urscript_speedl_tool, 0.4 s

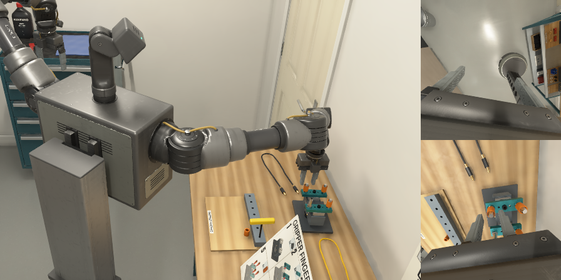R 442 1049 1264, 0 100 0, 100 0 9, 34. L -576 756 1560, 0 100 0, 87 0 -48, 110. Base. Camera 1201, 4 57 82, 100 -6 0

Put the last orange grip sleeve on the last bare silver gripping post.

speedl(in_tool([-0.059, -0.127, -0.024, -0.03, -0.23, -0.66]), a=5) # right
rq_move(177) # right
speedl(in_tool([0.000, 0.000, 0.000, 0.00, 0.00, 0.00]), a=5) # left
rq_move(0) # left
set_base([0.000, 0.000, 0.000])
